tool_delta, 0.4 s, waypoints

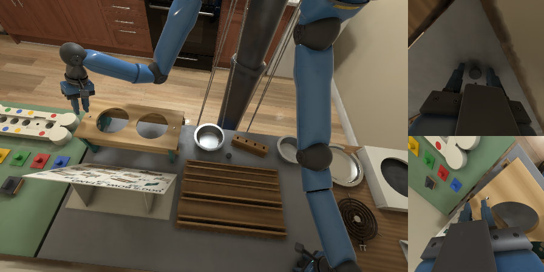R -448 626 477, -24 93 -28, 65 37 67, 24. L 433 815 -57, 0 100 0, -77 0 -63, 52. Base. Camera 833, 7 86 51, 100 -8 0

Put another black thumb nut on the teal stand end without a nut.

R500500500 L500500500500500500448 B500500500
